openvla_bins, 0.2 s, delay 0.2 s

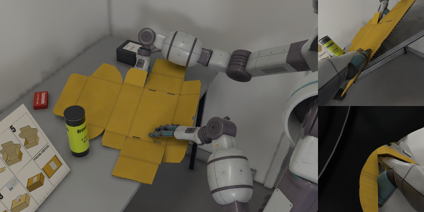R -80 -77 1639, 0 72 69, -42 63 -65, 119, tips 32 -37 141, 38 176 121, 6 190 126. L 91 180 1388, -15 71 69, 89 41 -22, 36, tips 69 -130 91, 36 -181 112, 4 -192 122. Base. Camera 1810, 4 -76 -65

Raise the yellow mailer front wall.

126 128 128 128 127 126 255 121 132 128 128 128 128 128 128 128 130 126 138 132 124 133 50 129 128 128 129 129 129 128 128 128 128 128 128
